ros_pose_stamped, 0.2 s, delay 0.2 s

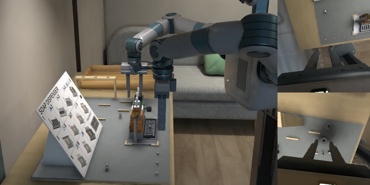R 430 -464 909, 0 0 -100, -94 35 0, 47. L 519 199 1068, 0 0 -100, -36 -93 0, 40. Base. Camera 932 1351 1661, -26 -89 -37, -96 28 -1
right_pose: {position: {x: 0.4298, y: -0.4639, z: 0.9090}, orientation: {x: -0.571, y: 0.821, z: 0.001, w: 0.000}}
right_gripper: {position: 0.0475}
left_pose: {position: {x: 0.5192, y: 0.1991, z: 1.0680}, orientation: {x: 0.983, y: -0.181, z: 0.000, w: 0.001}}
left_gripper: {position: 0.0400}
base: {forward: 0.0000, left: 0.0000, turn_left: 0.000}

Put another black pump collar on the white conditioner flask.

right_pose: {position: {x: 0.4298, y: -0.4639, z: 0.8659}, orientation: {x: -0.571, y: 0.821, z: 0.000, w: 0.000}}
left_pose: {position: {x: 0.5195, y: 0.1992, z: 1.0678}, orientation: {x: 0.983, y: -0.181, z: 0.000, w: 0.001}}
